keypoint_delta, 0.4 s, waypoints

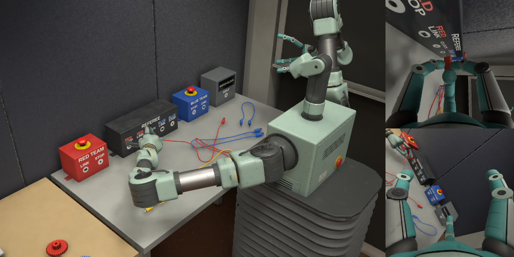R 361 641 1600, -99 7 15, 11 -37 92, 142, tips 0 -82 147, 71 41 147, -71 41 147. L -158 928 1445, 1 17 99, -38 -91 16, 15, tips 0 10 139, 11 -13 146, 18 10 95. Base. Camera 1027, 0 53 85, 100 -1 0

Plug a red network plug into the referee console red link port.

R500500501500501500500501500 L478550505502511498492483504t500492495i491512494m500500501 B500500500
